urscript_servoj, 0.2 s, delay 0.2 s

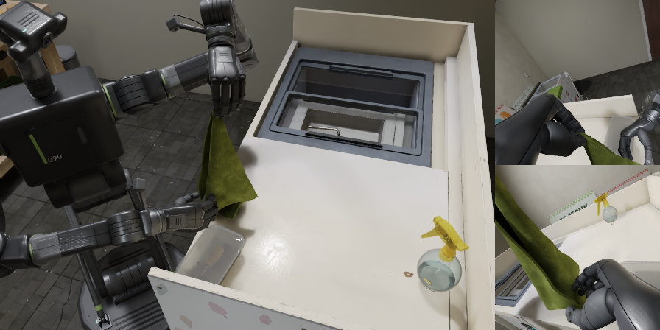R joints 77 2 -82 79 -67 31 -147, 375 279 102, -64 64 -42, 70 71 0, 25, tips 15 27 124, 21 67 125, 4 67 126, -12 68 122, -28 70 109. L joints 136 79 -82 105 106 -85 24, 375 350 358, 21 -23 -95, -94 21 -26, 0, tips 13 -39 125, 17 -51 126, 4 -49 125, -13 -47 122, -28 -49 109. Torso joints 320. Camera 1079 104 919, -65 28 -70, 45 89 -5
servoj([1.3447, 0.0323, -1.4258, 1.3763, -1.1695, 0.5472, -2.5641]) # right
rq_move(188) # right
set_thumb([0.015, 0.027, 0.124]) # right
set_index([0.021, 0.067, 0.125]) # right
set_middle([0.004, 0.067, 0.126]) # right
set_ring([-0.012, 0.068, 0.122]) # right
set_little([-0.028, 0.070, 0.109]) # right
servoj([2.3757, 1.3821, -1.4253, 1.8365, 1.8461, -1.4833, 0.4181]) # left
rq_move(255) # left
set_thumb([0.013, -0.039, 0.125]) # left
set_index([0.017, -0.051, 0.126]) # left
set_middle([0.004, -0.049, 0.125]) # left
set_ring([-0.013, -0.047, 0.122]) # left
set_little([-0.028, -0.049, 0.109]) # left
set_torso([0.320])

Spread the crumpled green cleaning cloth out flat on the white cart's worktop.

rq_move(186) # right
set_index([0.021, 0.067, 0.126]) # right
set_thumb([0.018, -0.064, 0.115]) # left
set_index([0.020, -0.035, 0.119]) # left
set_middle([0.005, -0.043, 0.122]) # left
